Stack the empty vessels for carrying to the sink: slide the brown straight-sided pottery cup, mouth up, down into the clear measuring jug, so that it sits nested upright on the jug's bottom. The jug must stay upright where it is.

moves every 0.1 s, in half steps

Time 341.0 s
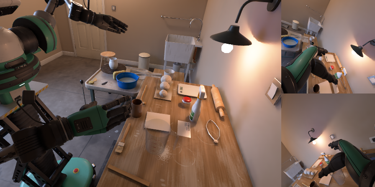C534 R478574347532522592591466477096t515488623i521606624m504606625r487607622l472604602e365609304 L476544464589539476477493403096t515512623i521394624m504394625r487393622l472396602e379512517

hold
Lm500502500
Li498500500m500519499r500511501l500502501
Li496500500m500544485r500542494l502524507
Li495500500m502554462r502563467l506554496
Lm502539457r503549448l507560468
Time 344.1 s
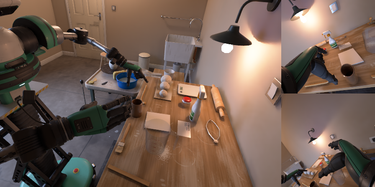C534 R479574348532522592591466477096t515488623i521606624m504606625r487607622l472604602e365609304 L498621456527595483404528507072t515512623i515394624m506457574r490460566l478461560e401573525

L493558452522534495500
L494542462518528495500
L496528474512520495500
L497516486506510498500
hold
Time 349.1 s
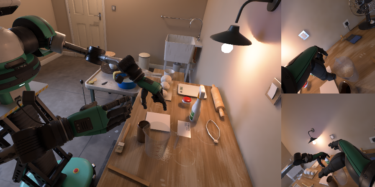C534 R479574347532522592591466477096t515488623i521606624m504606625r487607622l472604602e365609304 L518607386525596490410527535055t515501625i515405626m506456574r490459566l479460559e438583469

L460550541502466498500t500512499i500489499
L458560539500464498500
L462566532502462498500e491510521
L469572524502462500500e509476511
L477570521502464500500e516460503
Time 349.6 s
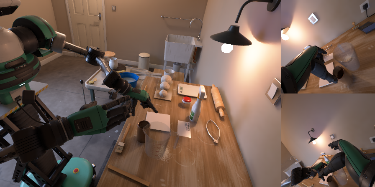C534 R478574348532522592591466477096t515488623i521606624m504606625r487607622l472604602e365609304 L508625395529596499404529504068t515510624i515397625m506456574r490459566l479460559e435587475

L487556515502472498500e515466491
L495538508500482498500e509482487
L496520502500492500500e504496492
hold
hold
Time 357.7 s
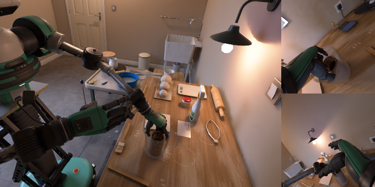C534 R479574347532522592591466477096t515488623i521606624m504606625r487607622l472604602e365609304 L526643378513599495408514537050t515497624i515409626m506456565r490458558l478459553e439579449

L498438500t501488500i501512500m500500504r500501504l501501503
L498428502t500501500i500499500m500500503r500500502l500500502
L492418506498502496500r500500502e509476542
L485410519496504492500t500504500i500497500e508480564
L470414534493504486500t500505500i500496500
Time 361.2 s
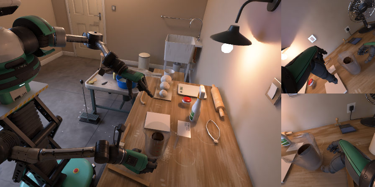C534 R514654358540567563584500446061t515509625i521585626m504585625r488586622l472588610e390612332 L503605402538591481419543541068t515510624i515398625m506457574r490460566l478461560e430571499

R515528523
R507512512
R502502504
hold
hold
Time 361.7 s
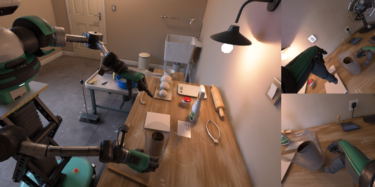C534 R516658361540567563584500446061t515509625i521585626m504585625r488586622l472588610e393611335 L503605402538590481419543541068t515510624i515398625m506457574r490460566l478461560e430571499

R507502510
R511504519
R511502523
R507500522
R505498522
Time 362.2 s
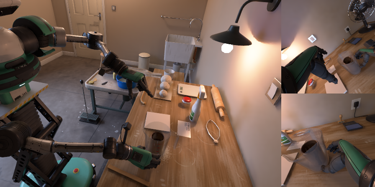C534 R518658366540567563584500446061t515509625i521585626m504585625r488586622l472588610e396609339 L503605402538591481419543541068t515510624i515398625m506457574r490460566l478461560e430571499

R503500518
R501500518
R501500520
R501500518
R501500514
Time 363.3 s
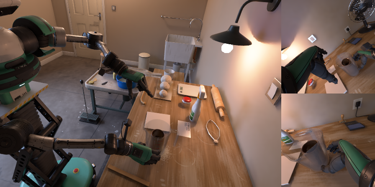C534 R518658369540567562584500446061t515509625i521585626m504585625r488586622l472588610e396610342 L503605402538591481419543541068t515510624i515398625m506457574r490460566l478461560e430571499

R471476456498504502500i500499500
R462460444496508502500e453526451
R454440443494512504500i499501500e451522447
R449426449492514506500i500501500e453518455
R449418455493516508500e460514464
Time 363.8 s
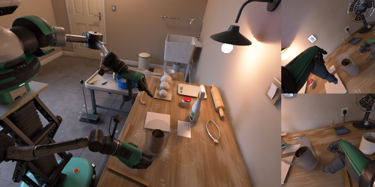C534 R507643355544572554578500437062t515509625i521585625m504585625r488586622l472588610e384616331 L503605402538591481419543541068t515510624i515398625m506457574r490460566l478461560e430571499

R450414463493516508500e470508472
R450410473492514506500e478502475
R453412479492512504500e487496477
R463432484496506504500
R475452489
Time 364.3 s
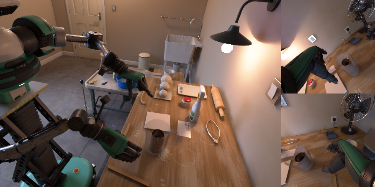C534 R495623349546576546571500429062t515509625i521585625m504585625r488586622l472588610e378617324 L503605402538590481419543541068t515510624i515398625m506457574r490460566l478461560e430571499

R488474497500500502500
hold
hold
hold
hold
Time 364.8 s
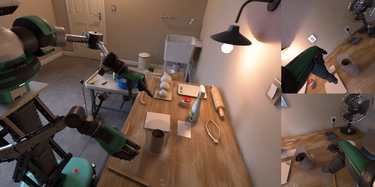C534 R494621348545577545571500429062t515509625i521585625m504585625r488586622l472588610e378616323 L503605402538591481419543541068t515510624i515398625m506457574r490460566l478461560e430571499

hold
hold
hold
hold
hold
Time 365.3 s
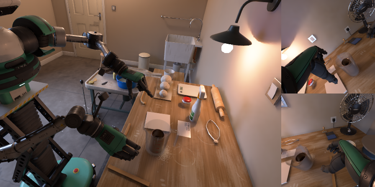C534 R494621348545577545571500429062t515509625i521585625m504585625r488586622l472588610e378616323 L503605402538591481419543541068t515510624i515398625m506457574r490460566l478461560e430571499

done
